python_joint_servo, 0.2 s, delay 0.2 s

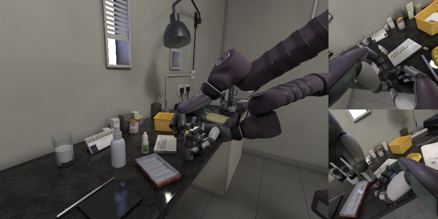R joints -43 76 46 72 51 -36 -22, 333 580 804, -17 87 -46, 98 19 0, 26, tips 15 16 140, 21 58 141, 4 57 141, -12 51 136, -27 52 121. L joints 43 -16 3 132 -64 32 75, 324 586 845, -1 -2 -100, -34 -94 2, 34, tips 15 -17 140, 23 -67 140, 6 -66 140, -9 -32 70, -22 -31 62. Torso joints 304. Camera -154 770 1055, 95 -19 -23, -19 -98 2
right.servo_j([-0.744, 1.330, 0.811, 1.259, 0.889, -0.627, -0.379])
right.gripper.move(0.026)
right.move_thumb(0.015, 0.016, 0.140)
right.move_index(0.021, 0.058, 0.141)
right.move_middle(0.004, 0.057, 0.141)
right.move_ring(-0.012, 0.051, 0.136)
right.move_little(-0.027, 0.052, 0.121)
left.servo_j([0.749, -0.278, 0.050, 2.296, -1.113, 0.553, 1.306])
left.gripper.move(0.034)
left.move_thumb(0.015, -0.017, 0.140)
left.move_index(0.023, -0.067, 0.140)
left.move_middle(0.006, -0.066, 0.140)
left.move_ring(-0.009, -0.032, 0.070)
left.move_little(-0.022, -0.031, 0.062)
torso.move(0.304)

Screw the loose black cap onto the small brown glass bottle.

right.servo_j([-0.745, 1.331, 0.812, 1.259, 0.887, -0.628, -0.377])
right.gripper.move(0.011)
right.move_thumb(0.016, 0.040, 0.135)
right.move_index(0.020, 0.043, 0.135)
right.move_middle(0.004, 0.049, 0.138)
right.move_ring(-0.012, 0.049, 0.135)
left.servo_j([0.784, -0.123, 0.244, 2.163, -1.072, 1.093, 2.002])
left.move_index(0.023, -0.066, 0.140)
left.move_middle(0.006, -0.067, 0.140)
left.move_ring(-0.009, -0.032, 0.069)
